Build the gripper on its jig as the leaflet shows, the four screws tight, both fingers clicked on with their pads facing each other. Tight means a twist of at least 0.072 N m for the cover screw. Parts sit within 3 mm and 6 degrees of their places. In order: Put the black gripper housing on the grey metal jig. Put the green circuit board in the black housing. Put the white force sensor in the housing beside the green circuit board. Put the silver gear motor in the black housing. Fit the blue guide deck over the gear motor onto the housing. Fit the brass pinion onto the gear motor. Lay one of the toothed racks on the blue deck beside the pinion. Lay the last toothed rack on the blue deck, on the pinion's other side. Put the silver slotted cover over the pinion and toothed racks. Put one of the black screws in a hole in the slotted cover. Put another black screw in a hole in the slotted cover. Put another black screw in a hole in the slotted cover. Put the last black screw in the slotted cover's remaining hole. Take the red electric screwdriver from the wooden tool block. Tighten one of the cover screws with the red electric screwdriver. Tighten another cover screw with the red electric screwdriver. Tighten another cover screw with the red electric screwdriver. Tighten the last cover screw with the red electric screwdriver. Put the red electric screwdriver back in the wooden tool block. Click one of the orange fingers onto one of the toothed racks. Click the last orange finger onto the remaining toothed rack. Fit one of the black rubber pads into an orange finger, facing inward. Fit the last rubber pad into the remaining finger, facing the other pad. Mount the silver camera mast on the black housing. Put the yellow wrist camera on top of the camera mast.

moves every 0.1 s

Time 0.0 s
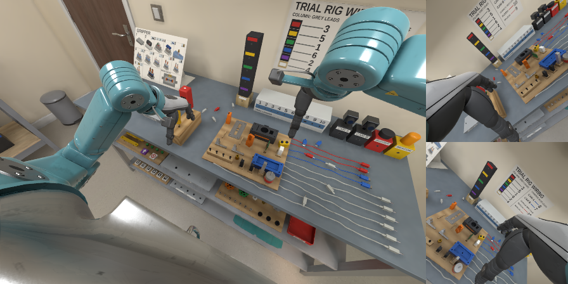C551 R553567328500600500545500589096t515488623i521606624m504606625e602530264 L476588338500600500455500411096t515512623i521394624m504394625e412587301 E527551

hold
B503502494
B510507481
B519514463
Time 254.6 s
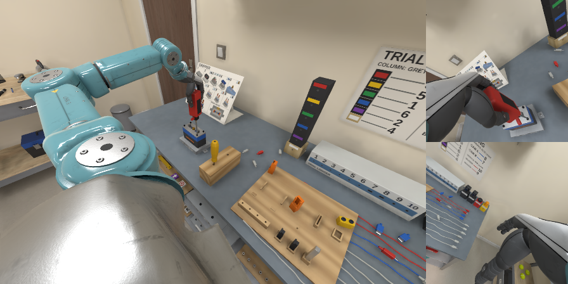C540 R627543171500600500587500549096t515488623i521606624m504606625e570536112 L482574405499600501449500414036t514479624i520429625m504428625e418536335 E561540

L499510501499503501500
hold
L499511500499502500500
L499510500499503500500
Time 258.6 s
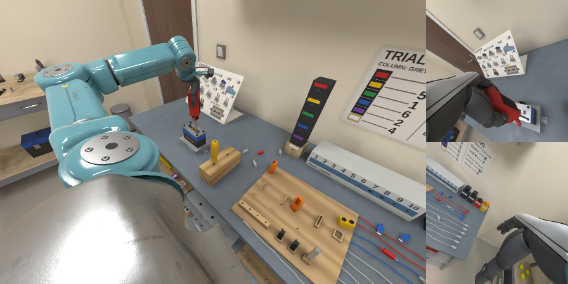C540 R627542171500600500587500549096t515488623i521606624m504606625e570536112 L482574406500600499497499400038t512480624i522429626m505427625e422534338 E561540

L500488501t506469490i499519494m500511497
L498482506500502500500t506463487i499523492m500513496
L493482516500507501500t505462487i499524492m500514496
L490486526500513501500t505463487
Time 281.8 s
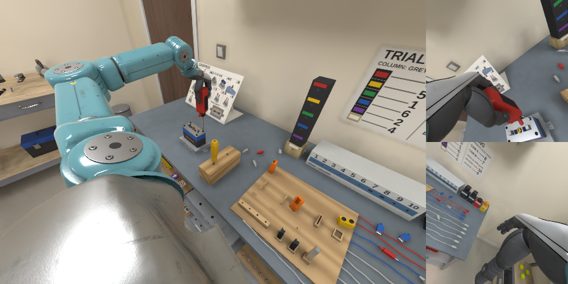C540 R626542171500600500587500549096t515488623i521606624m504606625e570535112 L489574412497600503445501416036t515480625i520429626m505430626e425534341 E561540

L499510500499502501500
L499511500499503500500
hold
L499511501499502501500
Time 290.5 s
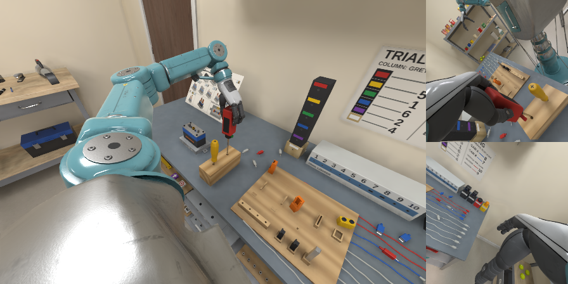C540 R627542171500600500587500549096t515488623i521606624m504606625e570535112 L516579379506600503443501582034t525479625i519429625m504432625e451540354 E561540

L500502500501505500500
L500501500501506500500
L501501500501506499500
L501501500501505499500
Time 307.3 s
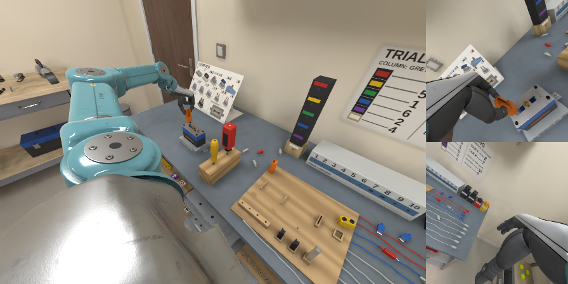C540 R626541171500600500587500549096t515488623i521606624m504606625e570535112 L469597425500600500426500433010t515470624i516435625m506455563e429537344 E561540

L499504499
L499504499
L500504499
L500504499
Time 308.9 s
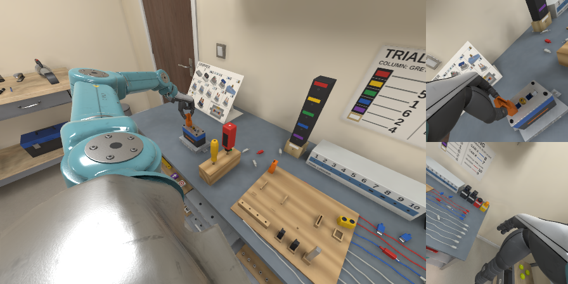C540 R626541171500600500587500549096t515488623i521606624m504606625e570535112 L469603425501600501427502432010t515470624i516435625m506455563e429538344 E561540

L499501500500500500500
L500501500
hold
hold
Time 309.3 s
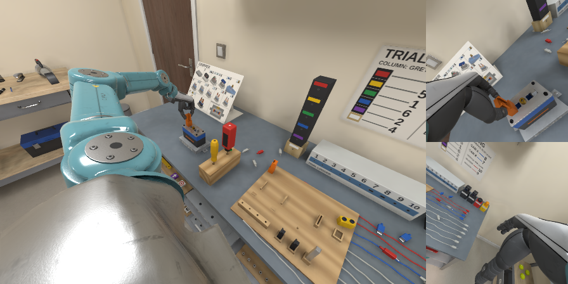C540 R626541171500600500587500549096t515488623i521606624m504606625e570535112 L469603425501600502427502432010t515470624i516435625m506455563e429538344 E561540

L500503500t503482494i502517495
L500505500t503480493i502519494
L500507500t503479493
L500509500t503480493i503520493
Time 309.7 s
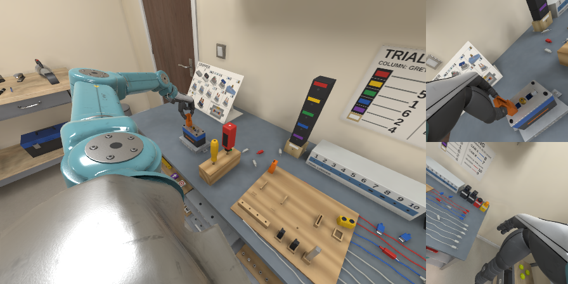C540 R626541171500600500587500549096t515488623i521606624m504606625e570535112 L469604425501600502427502432009t516469624i515435625m506455563e430538344 E561540

L500510500
L500511500
L500511500
Lt501480493i503520493
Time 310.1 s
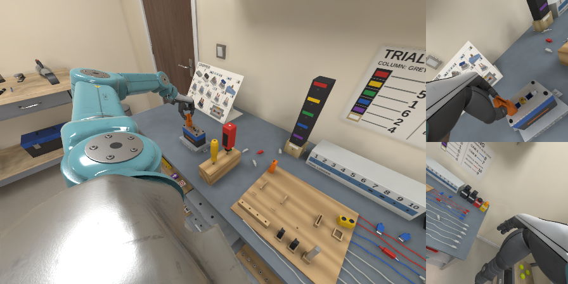C540 R626542171500600500587500549096t515488623i521606624m504606625e570535112 L468604426502600502427503432009t516469624i515435625m506455563e430538345 E561540

L500507500
L500504500
L500502500
L500500500
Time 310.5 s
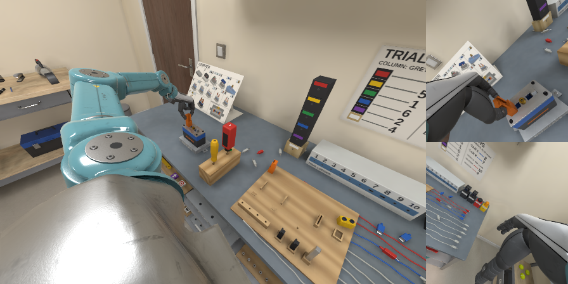C540 R626541171500600500587500549096t515488623i521606624m504606625e570535112 L469604425501600502427502432009t515469624i515436625m506455563e430538344 E561540

L500498500
L500497500
hold
hold
Lt501484496i502515496
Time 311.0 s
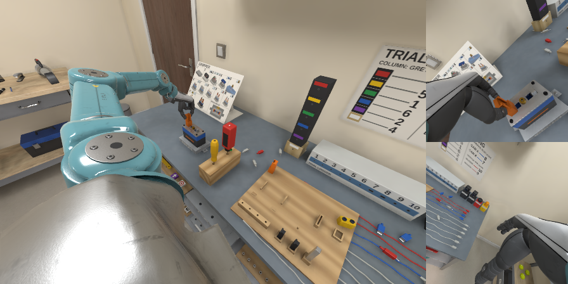C540 R626541171500600500587500549096t515488623i521606624m504606625e570535112 L469603425501600501427502432010t515470624i515436625m506455563e429538344 E561540

L500498500t501495499i501505499
Lt500501500i500499500
Li500499500
Lt500501500i500498500
Lt500502500i500498500
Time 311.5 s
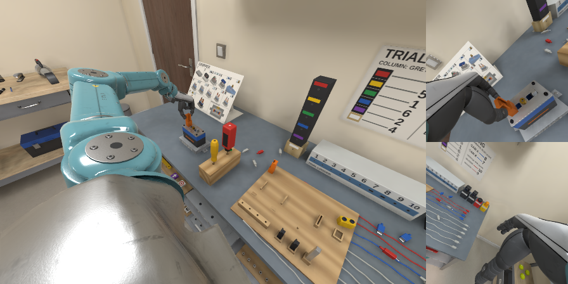C540 R626541171500600500587500549096t515488623i521606624m504606625e570535112 L469603425501600502427502432013t515472624i515433625m506455563e429538344 E561540

Lt500507500i500495500m500500502
Lt500507500i500494500m500501505
Lt500506500i500496500m500500506
Li500498500m500500506
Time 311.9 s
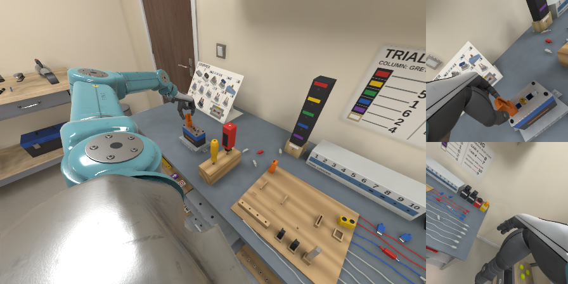C540 R626541171500600500587500549096t515488623i521606624m504606625e570535112 L469603425501600501427502432022t515478624i515427625m506455567e429538344 E561540

Lm500500505
Lm500500502
L500498500m500500502
L500489500m500500502
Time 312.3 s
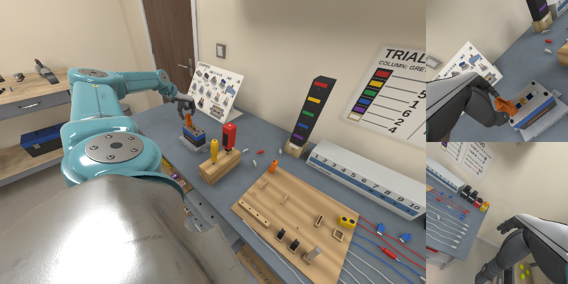C540 R626541171500600500587500549096t515488623i521606624m504606625e570535112 L469603425501600501427502432024t515480624i515427625m506455571e429538344 E561540

L501480499
L510473498
L522472497m500501501
L538482496500499500500
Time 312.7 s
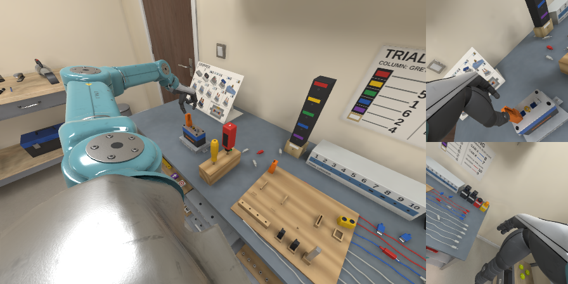C540 R626541171500600500587500549096t515488623i521606624m504606625e570535112 L471594425501600502427502432024t515480624i515427625m506456573e428536343 E561540

L549495494500498500500m500501501
L554505493500498500500
L554508493500498500500
L554510494500497500500
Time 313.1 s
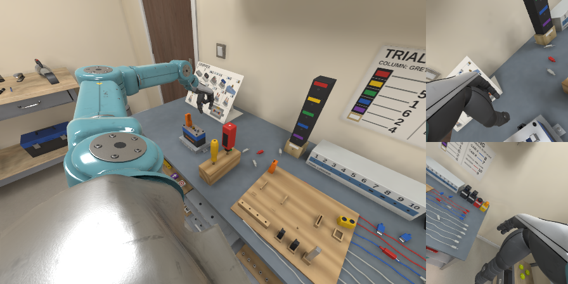C540 R626541171500600500587500549096t515488623i521606624m504606625e570535112 L491592422500600501428501430023t515480624i515427625m506457574e435537347 E561540

L554510494
L554510491500498500500
L553510489500498500500e529506512
L552511486500498500500
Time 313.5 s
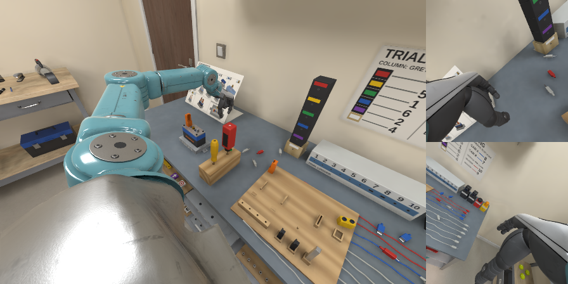C540 R626541171500600500587500549096t515488623i521606624m504606625e570535112 L517597418500600501431500428023t515480624i515427625m506457574e447541353 E561540

L550510482500498499500
L547514475500498500500
L545513471500498500500
L541513467500498500500
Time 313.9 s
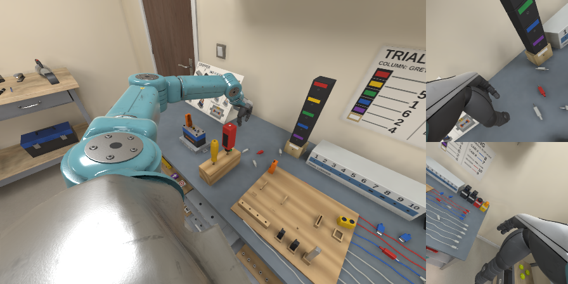C540 R626542171500600500587500549096t515488623i521606624m504606625e570535112 L538603409500600501433501426023t515480624i515427625m506457574e458544355 E561540

L537513463500497500500
L533513458
L530512456500498500500
L527512455499498500500e519503501
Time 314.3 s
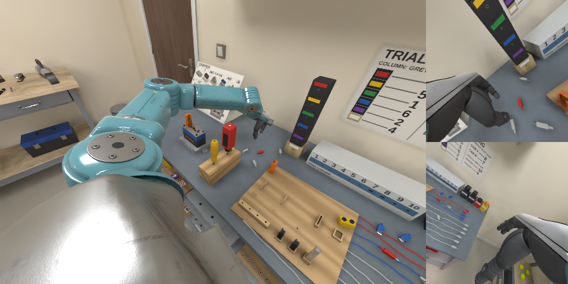C540 R626542171500600500587500549096t515488623i521606624m504606625e570535112 L552608392500600501436501423023t515480624i515427625m506457574e466547356 E561540

L525512456499498500500e519504500
L522511460500498500500e519507499
L518511465500498500500e518507499
L514510472e516508498
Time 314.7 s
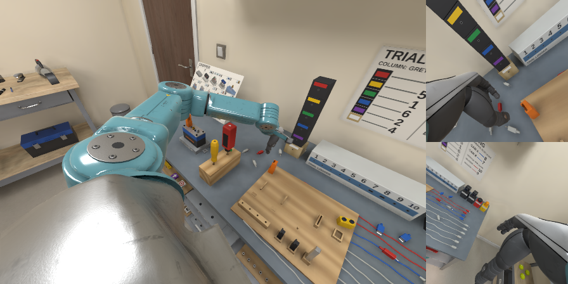C540 R626542171500600500587500549096t515488623i521606624m504606625e570535112 L562613375500600501438500421023t515480624i515427625m506457574e474550356 E561540

L512509479e513507498
L507509486499499500500
L504509492
L502506496500500500500
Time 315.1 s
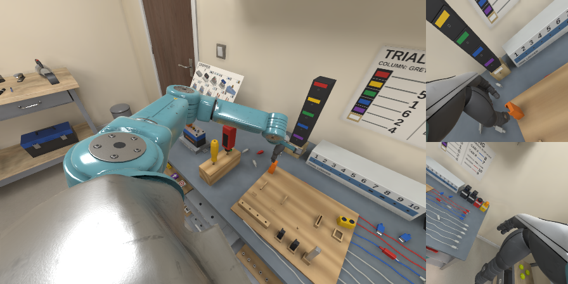C540 R626542171500600500587500549096t515488623i521606624m504606625e570535112 L565616368500600500439500421023t515480624i515427625m506457574e478552355 E561540

hold
L500501500
hold
hold
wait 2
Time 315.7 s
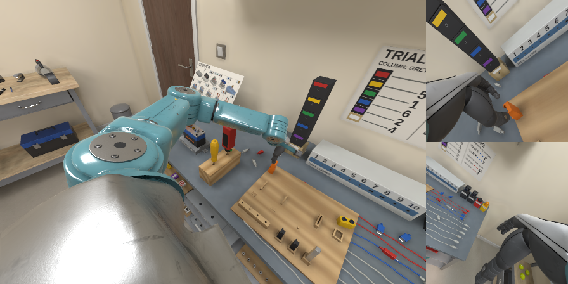C540 R626542171500600500587500549096t515488623i521606624m504606625e570535112 L566618368500600500439500421023t515480624i515427625m506457574e479553355 E561540

L500507499500501500500
L500513499
L500516499500501500500
L500516500
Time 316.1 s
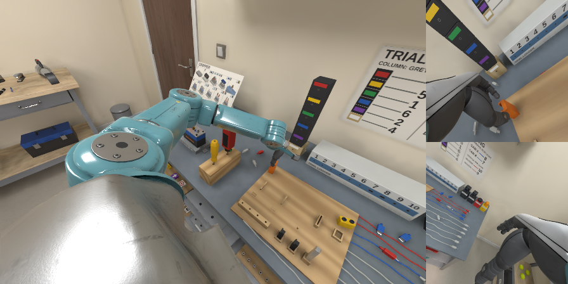C540 R626542171500600500587500549096t515488623i521606624m504606625e570535112 L566623367500600500438500422023t515480624i515427625m506457574e479555355 E561540

L500514500
L500511500
hold
L500502500
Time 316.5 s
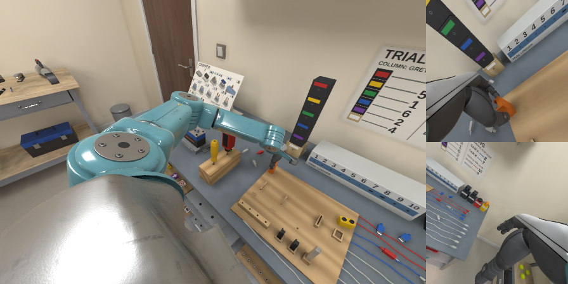C540 R626542171500600500587500549096t515488623i521606624m504606625e570535112 L566627368500600500438500422023t515480624i515427625m506457574e480557354 E561540

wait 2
Lt500495500i500505500
hold
Lt500495500i500505500
Lt500496500i500505500
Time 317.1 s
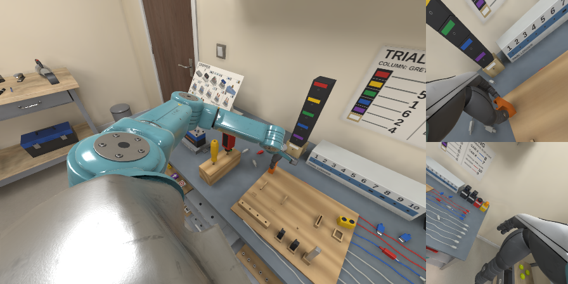C540 R626542171500600500587500549096t515488623i521606624m504606625e570535112 L566627368500600500438500422016t515475624i515431625m506457574e480557354 E561540

Lt500496500i500505500
Lt500496500i500505500
Lt500496500i500505500
Lt500497499i500504499
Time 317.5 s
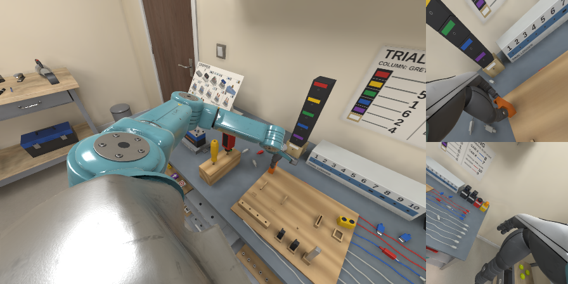C540 R626542171500600500587500549096t515488623i521606624m504606625e570535112 L566626368500600500438500422011t515472625i515435626m506457574e480557354 E561540

Lt500493498i501508498m500500498
Lt501488496i502512496m500500497
L500499500t501487496i502512496m500500497
L500496500t501486497i502514496m500500497
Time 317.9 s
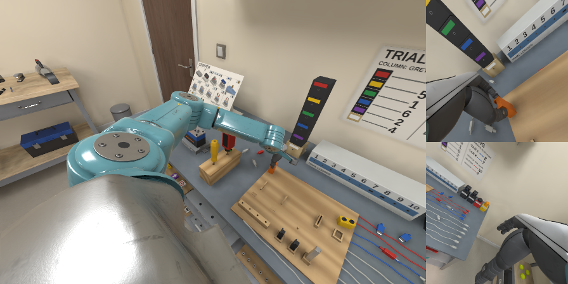C540 R626542171500600500587500549096t515488623i521606624m504606625e570535112 L566626368500600500438500422010t515471624i515437625m506457571e480557354 E561540

L500489501t501486497i502513496m500500497
L498481504m500500497
L495476512m500500497
L489473523500501500500
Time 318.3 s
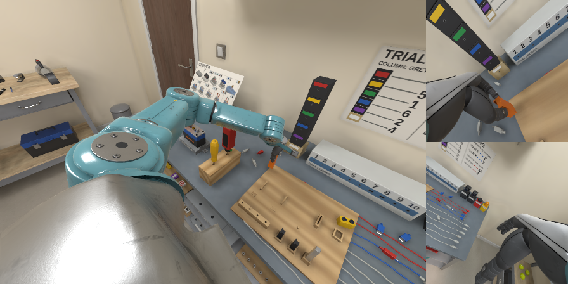C540 R626542171500600500587500549096t515488623i521606624m504606625e570535112 L564618371500600500438500422010t515471624i515436625m507456568e478554355 E561540

L484475535500502500500m500500497
L479480544500502500500e480485503
L477484548500502500500m500500497
L475486549500503500500
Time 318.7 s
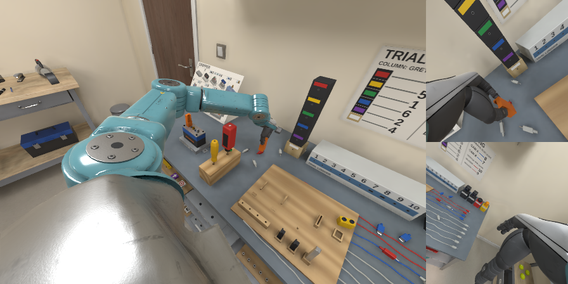C540 R626542171500600500587500549096t515488623i521606624m504606625e570535112 L555610389500600500435500424010t515471624i515436625m507456564e469548356 E561540

L472487546500503500500
L466487543500502500500m500499499
L460487536500502500500
L454488528500502500500
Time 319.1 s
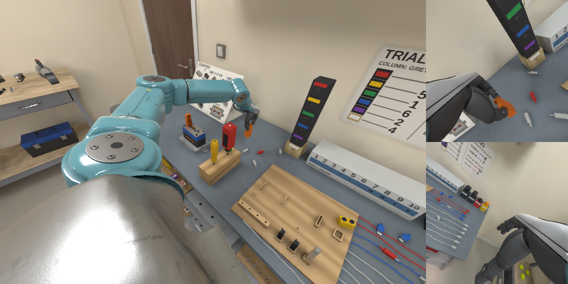C540 R626542171500600500587500549096t515488623i521606624m504606625e570535112 L540604406500600500432500426010t515471624i515436625m507456563e461545356 E561540

L449488519501502500500
L446489511500503500500
L445490505500503500500
L445491503500502500500
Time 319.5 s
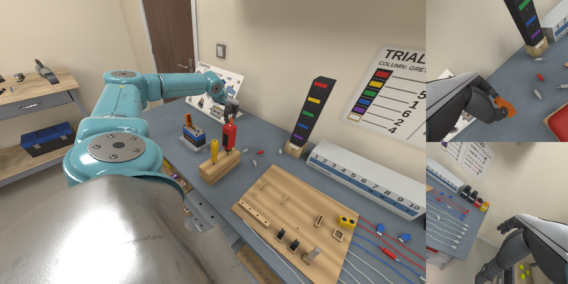C540 R626542171500600500587500549096t515488623i521606624m504606625e570535112 L520600410500600500430500429010t515471624i515436625m507455563e444541352 E561540

L445491502500502500500
L446491501499502500500
L449492501499502500500e471492483
L455493501500502500500e476497485
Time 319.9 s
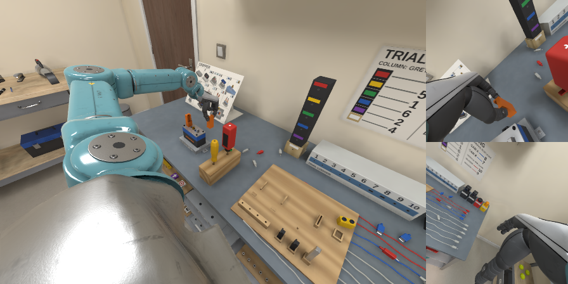C540 R626542171500600500587500549096t515488623i521606624m504606625e570535112 L495596411500600500428501431010t515471624i515436625m507455563e430536344 E561540

L462495501500502501500
L469498501
L477501501499501500500
L485504501
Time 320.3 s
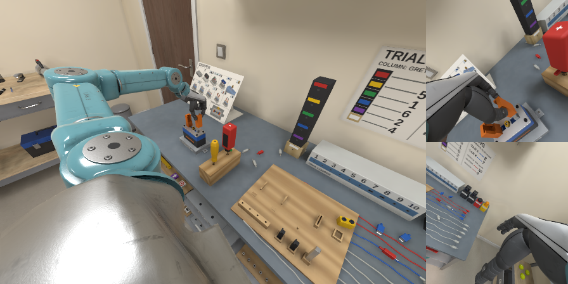C540 R627542171500600500587500549096t515488623i521606624m504606625e570535112 L483596411500600500426500433010t515471624i515436625m507455563e423536339 E561540

L492505501
L497503501
L499502500
hold
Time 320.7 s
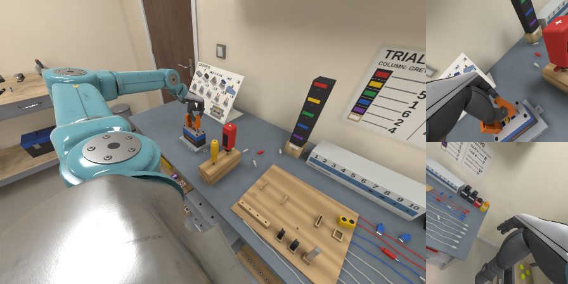C540 R627542171500600500587500549096t515488623i521606624m504606625e570535112 L481597411500600500426500432010t515471624i515436625m507455563e423536339 E561540

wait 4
L501501500
L501502499
L501503499
L500504499501501501500
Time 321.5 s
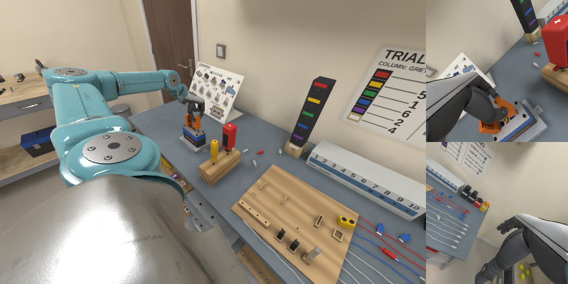C540 R627542171500600500587500549096t515488623i521606624m504606625e570535112 L482598411500600500426500432010t515471624i515436625m507455563e423536339 E561540

L500504500
L500504500
L501503500
L501503500
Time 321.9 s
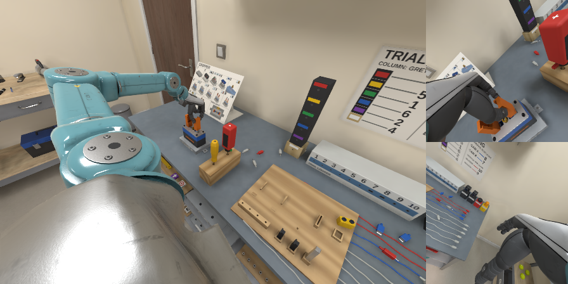C540 R627542171500600500587500549096t515488623i521606624m504606625e570535112 L482600411499600501426500433010t515471624i515436625m507455563e423536339 E561540

L500503500
hold
L500503500
L500504500
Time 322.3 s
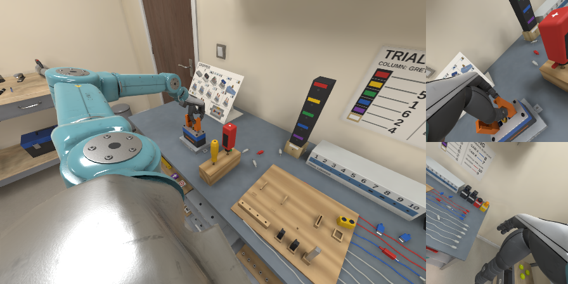C540 R627542171500600500587500549096t515488623i521606624m504606625e570535112 L482601411499600501426500433010t515471624i515436625m507455563e423536339 E561540

L500504500
L500504500
L500504500
L500504500
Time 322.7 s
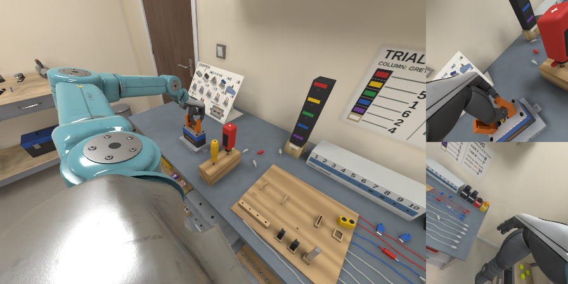C540 R627542171500600500587500549096t515488623i521606624m504606625e570535112 L482603411499600501426500433010t515471624i515436625m507455563e424536339 E561540

L500504500
L500504500
hold
hold
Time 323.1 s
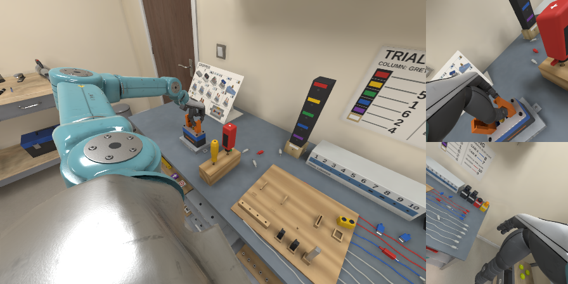C540 R627542171500600500587500549096t515488623i521606624m504606625e570535112 L482604411499600501426500433010t515471624i515436625m507455563e424536340 E561540

L500503500t501484495i502515495
L500505500t502480493i503520493
L499507499t502479493
L499508500
